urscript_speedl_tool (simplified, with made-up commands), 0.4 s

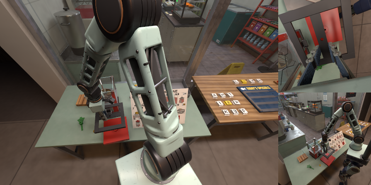R -216 600 329, 0 100 0, 20 0 -98, 27. Base. Camera 823, 0 75 66, 100 0 0

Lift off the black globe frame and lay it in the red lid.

speedl(in_tool([0.011, 0.019, 0.209, 0.00, 0.00, 0.00]), a=5)
rq_move(253)
set_base([0.000, 0.000, 0.000])
